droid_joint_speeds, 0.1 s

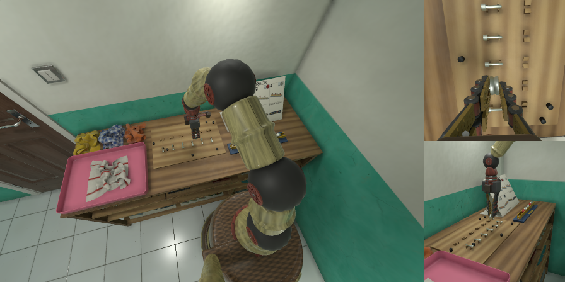R joints -13 20 34 87 1 38 -77, 593 136 118, 0 1 -100, 100 0 0, 16. Torso joints 255. Base. Camera 45 177 931, 50 -13 -85, -25 -97 0

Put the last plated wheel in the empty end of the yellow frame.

[0.34, -0.24, 0.10, 0.28, 0.00, -0.14, -0.34, 0.94, 0.000, 0.000, 0.000, 0.00]
